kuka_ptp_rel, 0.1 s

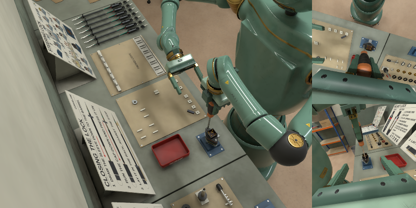R joints 67 64 -77 124 -60 37 -76, 386 -82 996, 2 94 -35, 100 -1 1, 95. L joints 103 25 -84 118 135 -115 -48, 383 59 1027, 0 -1 -100, -3 100 -1, 29. Torso joints 304. Base. Camera 793 515 1919, -22 -52 -82, -89 45 -5

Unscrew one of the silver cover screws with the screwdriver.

R: PTP_REL {A1 -0.02, A2 0.04, A3 0.00, A4 0.06, A5 0.00, A6 -0.04, A7 0.00}
L: PTP_REL {A1 2.31, A2 0.00, A3 -2.40, A4 0.14, A5 -0.50, A6 3.11, A7 10.20}
L: GRIP(0.0)
